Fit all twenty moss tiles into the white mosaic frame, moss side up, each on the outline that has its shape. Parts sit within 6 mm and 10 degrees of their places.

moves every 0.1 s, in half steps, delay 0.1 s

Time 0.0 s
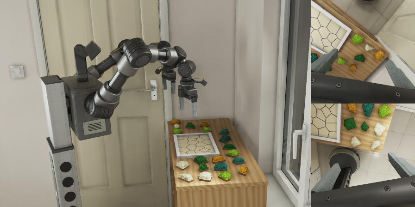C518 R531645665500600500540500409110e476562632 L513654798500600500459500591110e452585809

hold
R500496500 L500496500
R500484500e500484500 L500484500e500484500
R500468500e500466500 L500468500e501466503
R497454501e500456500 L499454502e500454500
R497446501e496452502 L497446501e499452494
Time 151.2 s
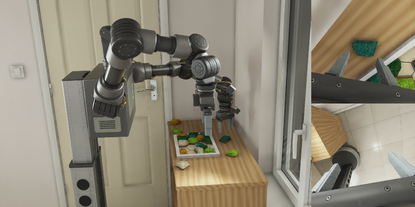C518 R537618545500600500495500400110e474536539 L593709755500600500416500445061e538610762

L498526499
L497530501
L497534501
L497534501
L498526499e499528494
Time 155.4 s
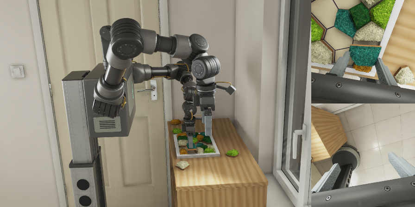C518 R537618545500600500495500400110e474535539 L537711715499600500501500400058e534616770

L502516501501498498500
L502518501
L500516500
L497514501
L500510500
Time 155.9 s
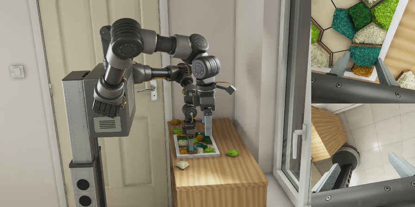C518 R537618545500600500495500400110e474535539 L537715715500600500502500400058e534619770

L501508498
hold
hold
hold
L501504498
L503510495
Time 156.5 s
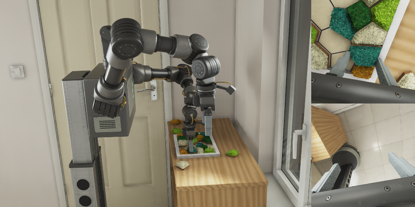C518 R537618545500600500495500400110e474535539 L537717715500600500502500400058e534620769

L502510497
L501508498
hold
hold
L498502499500502500515
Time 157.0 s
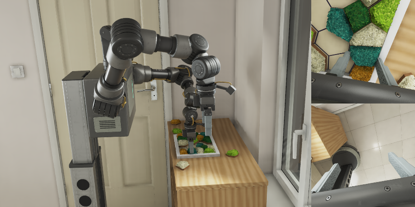C518 R537618545500600500495500400110e474535539 L538718715500600500502500400058e534622768

L498502499500502500508
hold
hold
L500498500
L499490502
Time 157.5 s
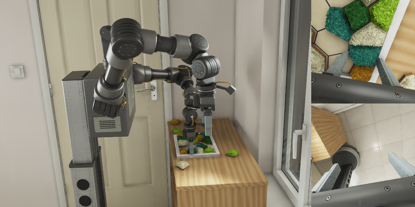C518 R537618545500600500495500400110e474535539 L538719714500600500501500400066e534622768

L499480502
L500472500
L501468503
L497464512500504500500
L494464527499510502500
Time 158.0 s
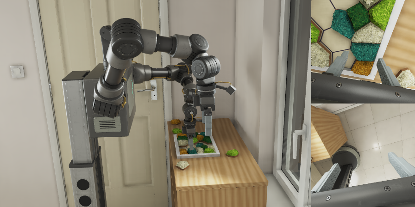C518 R537618545500600500495500400110e474535539 L538713715500600500501500400066e534618769

L491472554499520502500
L486482579500528500500
L482490603500536500500e438480584
L479494616500542500500e421482594
L473496621500544500500e406484599
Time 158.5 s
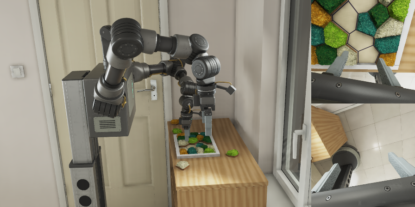C518 R537618545500600500495500400110e474535539 L534707734500600500476500403066e524612785

L469496623500544500500
L471498624502544501500
L476502623500544500500
L479504623500544500500
L481504624500544500500
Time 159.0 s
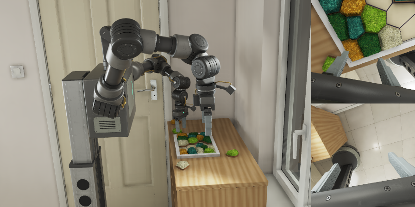C518 R537618545500600500495500400110e473536539 L527706767500600499440499420066e497610808

L478502613500540500500
L478502598503534499500
L484506571503526499500
L491508542500516500500
L497506519500508500500
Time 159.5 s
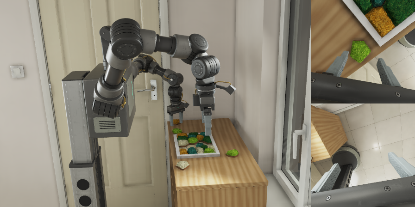C518 R537618545500600500495500400110e474536539 L522708792500600500419500442066e476610817

hold
hold
hold
hold
L500508500500500500503
L500518500
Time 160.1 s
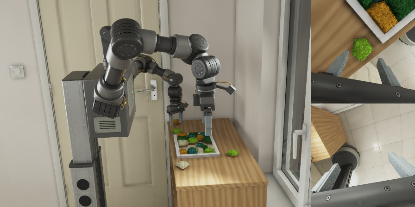C518 R537618545500600500495500400110e474536539 L522708794500600500417500444066e474610817

L500530500500500500496e517500497
L501536498
L501536498
L500532500
L500524500
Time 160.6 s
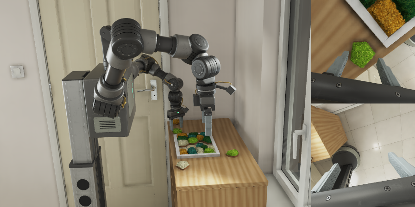C518 R537618545500600500495500400110e474535539 L522717794500600500417500444065e478611816

L500516500
hold
L500502500
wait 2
L500500500500500500472
hold
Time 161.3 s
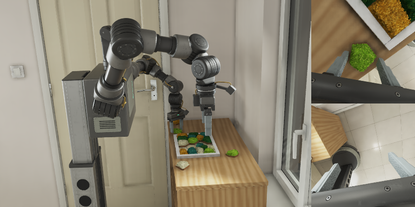C518 R537618545500600500495500400110e474535539 L523720794500600500417500444065e480612816

hold
hold
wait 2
L500498500
L500490500
L500480500
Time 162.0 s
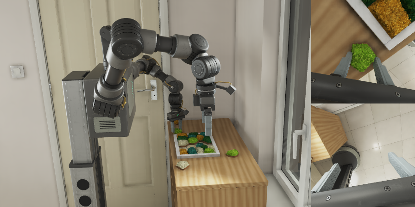C518 R537618545500600500495500400110e474535539 L523720794500600500417500444049e480612816

L498470499
L501466496
L503462488
L505462474502502501500
L505468446502504501500
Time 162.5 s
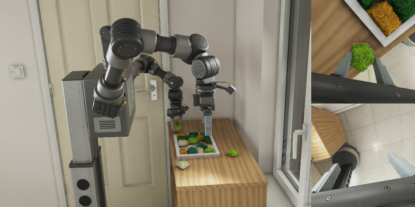C518 R537618545500600500495500400110e474535539 L523712793500600500417500444049e477610817

L507478416500506500500
L510486394500508500500
L512490381499510502500e593496461
L512494376499510502500
L513494375500508500500
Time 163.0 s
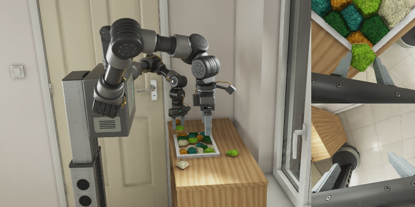C518 R537618545500600500495500400110e474535539 L525706770500600501414500449049e491609811

L510498375500508500500
L509500377499510502500e608504416
L507502387497510501500
L504504402498508499500
L503516430
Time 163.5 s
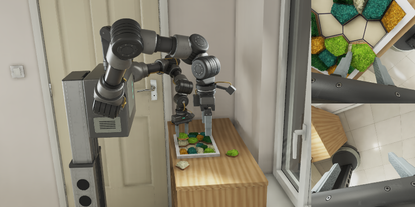C518 R537618545500600500495500400110e473536539 L528706738500600500410500456049e519610791

L503528456500502500500
L503522481
hold
L500500500
hold
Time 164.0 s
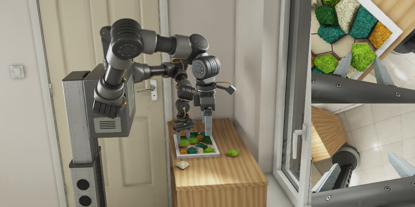C518 R537618545500600500495500400110e473536539 L529710727500600500409500458049e527615781

hold
L500508500
L500516500
L498520499
L498522499
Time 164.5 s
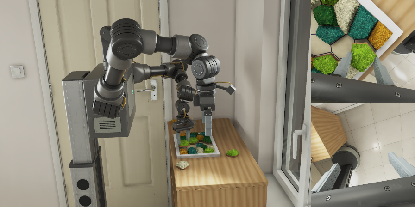C518 R537618545500600500495500400110e473536539 L528712727500600500409500458049e527616781

L500520500
L501518498
L498514496
L493512496
L495508497
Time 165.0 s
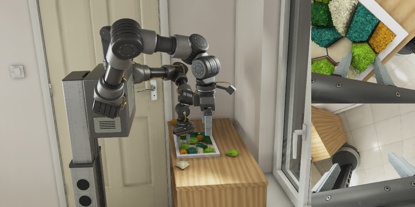C518 R537618545500600500495500400110e473536539 L528717726500600500409500458049e527620780

L498506496
L497504498
hold
hold
L498500499499500502514
L498500499499500502506
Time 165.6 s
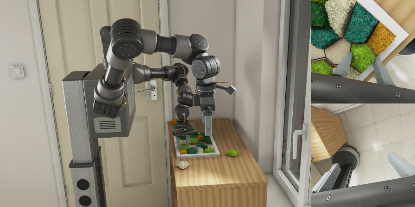C518 R537618545500600500495500400110e474536539 L528718726500600501409500458049e528621779

hold
hold
L498500499
hold
L499496502
L499486502
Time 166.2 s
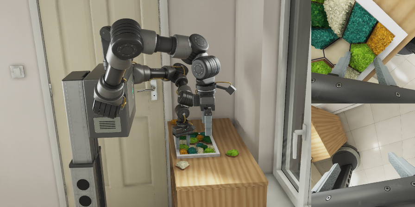C518 R537618545500600500495500400110e473536539 L528718725500600500409500458055e528621779

L500478500
L500472500
L503464507500496500500
L503458517500490500500e492462516
L506464542500478500500
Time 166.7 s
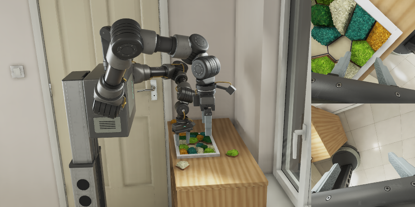C518 R537618545500600500495500400110e473536539 L528712726500600500410500457055e527617781

L508482572500464500500
L508496601500452500500
L507498620500442500500
L506498626500436500500
L506496621500436500500
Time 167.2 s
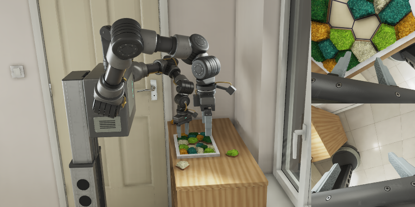C518 R537618545500600500495500400110e474535539 L529707743500600500426500432055e512611798

L501496625502436501500e408484559
L495498631503436499500
L490500635501436498500
L489502634500436500500
L487502633502436501500
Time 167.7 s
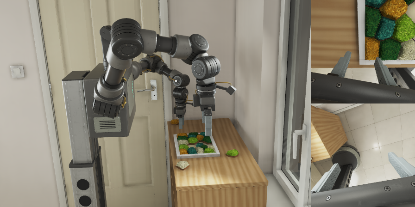C518 R537618545500600500495500400110e474535539 L529707781500600500483500401055e486609814

L487500633502438501500
L484498633503436499500
L484496630501436498500
L479500623501440498500
L478504610502446501500
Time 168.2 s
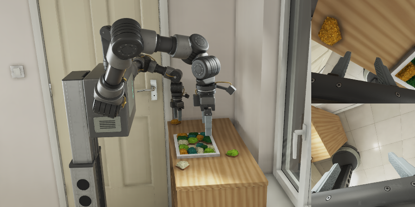C518 R537618545500600500495500400110e474535539 L526707817500600499542499409055e472609818

L483504587502458501500
L488506559503472499500
L494506532503486499500
L497502512
hold
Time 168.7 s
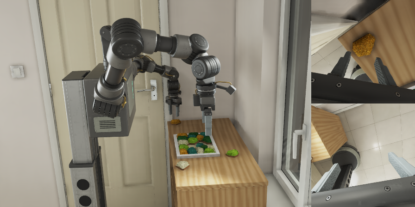C518 R537618545500600500495500400110e474535539 L521708837500600500569500428055e470610818

L500500500500500500500
hold
hold
L502508501500502500511
L501518503
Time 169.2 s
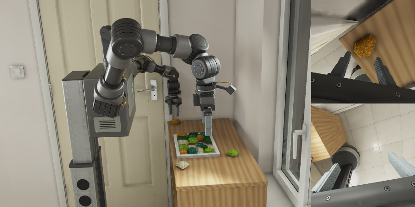C518 R537618545500600500495500400110e474535539 L521708838500600500570500429055e470610818

L499528504500502500500
L498534503500502500500
L499536502
L500534500
L501526498e512504496
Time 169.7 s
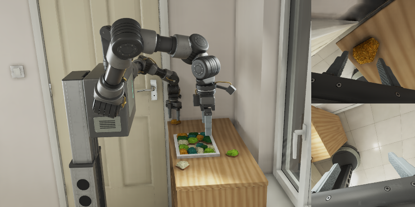C518 R537618545500600500495500400110e474535539 L521716838500600500569500427066e474612817

L498516499e508498498
hold
L498502499
L500500500
hold
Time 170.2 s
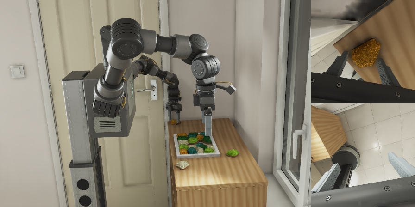C518 R537618545500600500495500400110e474535539 L521720838500600500569500427066e476613817

L500500500500500500472
hold
hold
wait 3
L500498500
L501490498
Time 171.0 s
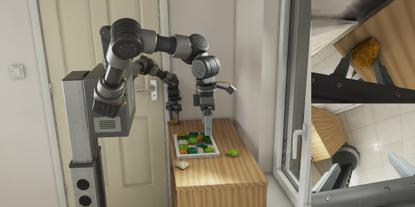C518 R537618545500600500495500400110e474535539 L521720838500600500569500427049e476613817

L501480498
L501472498
L499468497500502500500
L502464487500508500500
L505462470500514500500
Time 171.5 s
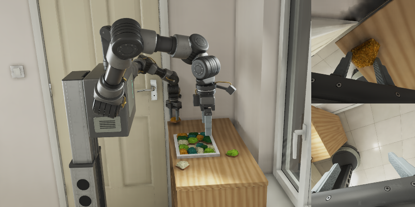C518 R537618545500600500495500400110e474535539 L521714838500600500568500427049e473611818

L509468446500528500500
L514478421499542502500
L519490398499552502500
L525496385500560500500
L526500381500562500500
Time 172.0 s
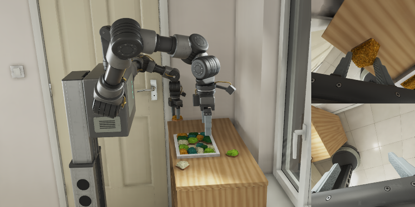C518 R537618545500600500495500400110e474535539 L524707821500600500544500410049e471609818

L523500381499562502500
L524502379497562501500e559498484
L523502381497562501500e568496477
L523500378500562500500e576496471
L521498377500564500500
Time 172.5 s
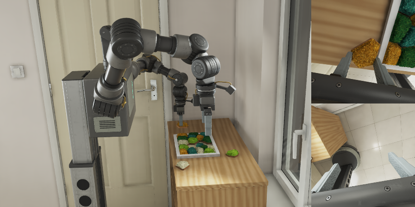C518 R537618545500600500495500400110e474535539 L531708789500600500487500401049e484609814

L520496379500562500500
L522494383497562501500
L522496383499562502500
L522496383499560502500e594494430
L521498392498554499500
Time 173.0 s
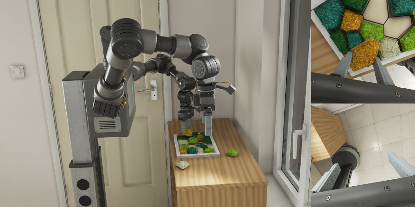C518 R537618545500600500495500400110e474535539 L536707757500600500434500425049e507610802

L516502407498548499500
L510514434500534500500
L508522462500520500500
L505516484
L502506497
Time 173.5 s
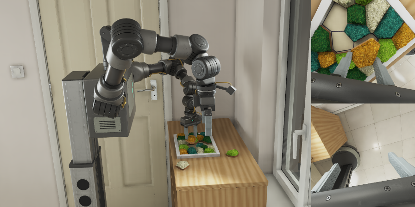C518 R537618544500600500495500400110e474535539 L540708736500600501412500453049e524611786

L500500500500500500500
hold
L500500500
L500508500
L499516502
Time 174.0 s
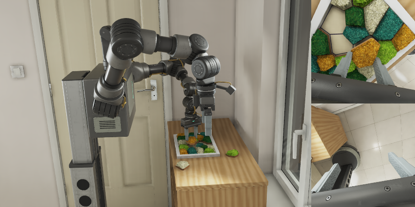C518 R537618545500600500495500400110e474535539 L541710735500600500411500455049e524612786

L497520501
L498520499498502499500
L500518500
L501514503500500500500
L500510500
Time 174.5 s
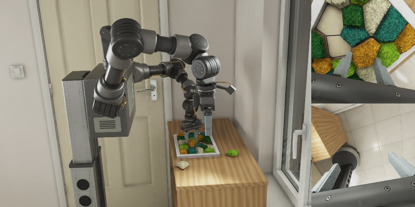C518 R537618545500600500495500400110e474536539 L540715735500600500410500456049e524615785

L498506499
hold
hold
L500500500
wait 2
L500504500
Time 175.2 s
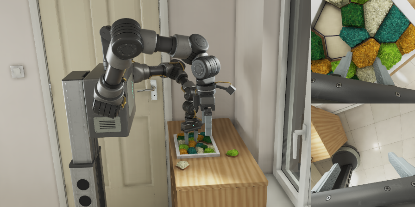C518 R537618545500600500495500400110e474536539 L540716735500600500410500456049e524616785

L500508500
L500510500
L500508500
hold
hold
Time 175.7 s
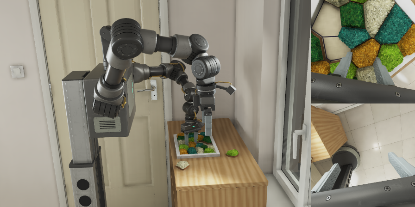C518 R537618545500600500495500400110e474536539 L540718735500600500410500456049e524617785

L500500500500500500515
L500500500500500500504
hold
L497492501
L497484501
L500474500
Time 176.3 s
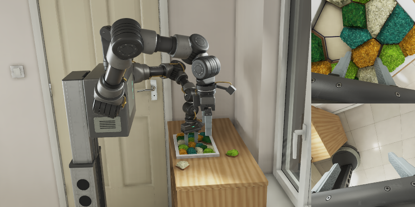C518 R537618545500600500495500400110e474536539 L541718735500600500410500456053e524617785

L499468497
L496464488500506500500
L492464476500514500500
L484472449500528500500
L478484424500540500500e544490440
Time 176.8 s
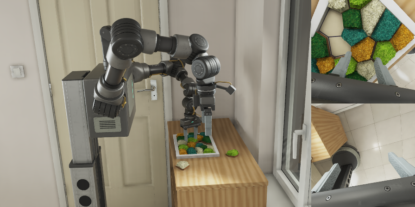C518 R537618545500600500495500400110e474535539 L539709733500600500408500460053e525612785

L472494405502552501500e556498415
L468498395502558501500e558502397
L466498389500562500500
L464498388500562500500
L463496389499560502500
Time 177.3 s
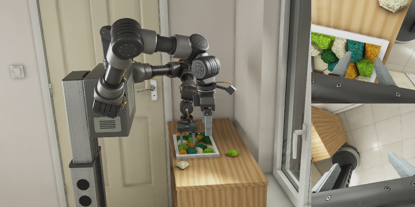C518 R537618545500600500495500400110e474535539 L532707708500600501400500507053e538612762

L462498394499560502500e530498378
L467498404500554500500e523476378
L475498419500546500500e512480395
L482502440500534500500e505498431
L488508463497520501500e499508458
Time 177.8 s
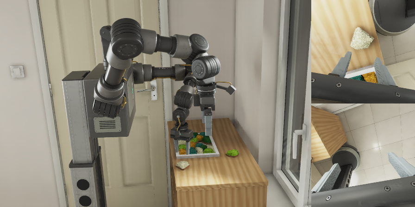C518 R537618544500600500495500400110e474535539 L523707681500600501417500556053e546610730

L495506485497510501500
L499502497
L499500502500500500500
hold
L500500500500500500511
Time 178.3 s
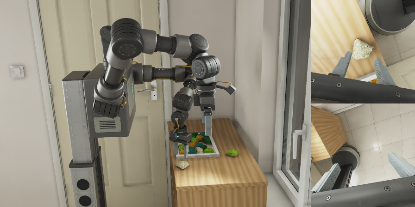C518 R537618545500600500495500400110e474536539 L522708676500600500423500564053e546610724

L500510500
L500520500
L498530499
L498534499
L498534499
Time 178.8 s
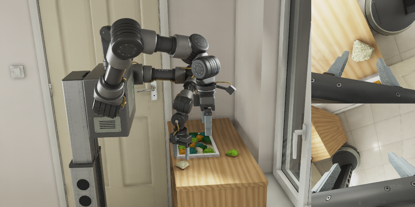C518 R537618545500600500495500400110e474536539 L521711676500600500423500564064e545614724

L499532497
L498526499
L500518500
L502510501
hold
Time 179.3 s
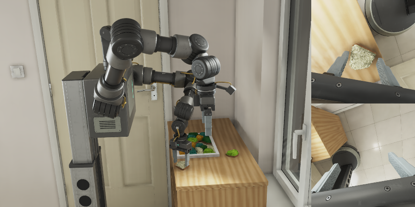C518 R537618545500600500495500400110e474536539 L521719676500600500423500564064e545620724

hold
hold
L500498500500500500472
hold
hold
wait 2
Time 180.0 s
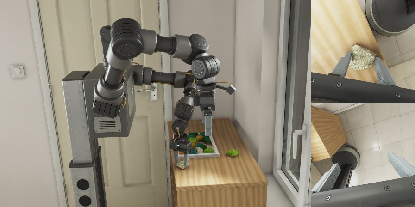C518 R537618545500600500495500400110e474536539 L521719676500600500423500564048e545621724

hold
L497496501
L497488501
L500476500
L501468498
L503464502500494500500
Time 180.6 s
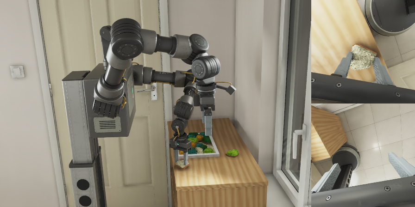C518 R537618545500600500495500400110e474536539 L521718676500600500423500564047e545619724

L507462512500486500500
L513464528500470500500
L519474541500448500500
L525486553500428500500
L529496562502414501500e493494572
